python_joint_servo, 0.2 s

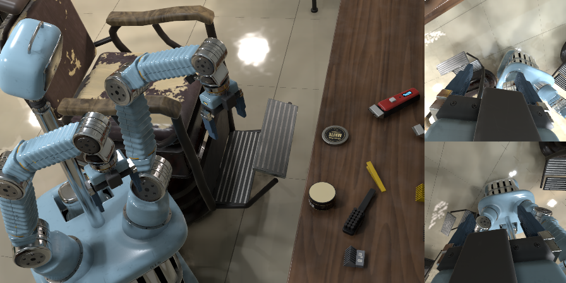R joints -74 26 -25 56 -2 115 49, 307 60 173, 0 0 -100, 0 -100 0, 94. L joints 50 -22 21 79 -10 107 -23, 252 409 161, 7 4 -100, 20 -98 -2, 94. Torso joints 255. Camera 1297 -57 1283, -65 26 -72, 50 85 -15
right.servo_j([-1.286, 0.459, -0.439, 0.977, -0.040, 2.012, 0.850])
right.gripper.move(0.094)
left.servo_j([0.874, -0.390, 0.371, 1.374, -0.166, 1.870, -0.396])
left.gripper.move(0.094)
torso.move(0.255)

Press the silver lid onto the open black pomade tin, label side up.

right.servo_j([-1.286, 0.459, -0.439, 0.975, -0.039, 2.013, 0.850])
left.servo_j([0.910, -0.294, 0.323, 1.302, -0.196, 1.778, -0.358])
